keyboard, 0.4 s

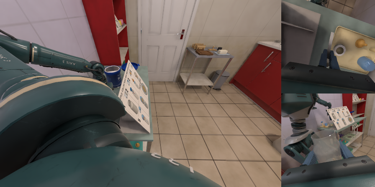R 371 428 -129, -80 10 59, 60 -1 80, 64. L -208 417 385, 2 99 -14, -100 1 -6, 9. Base. Head 50 42. Camera 538, 0 67 74, 100 0 0

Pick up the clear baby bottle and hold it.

R> x10 L> d23 f56 s24 q11 x3
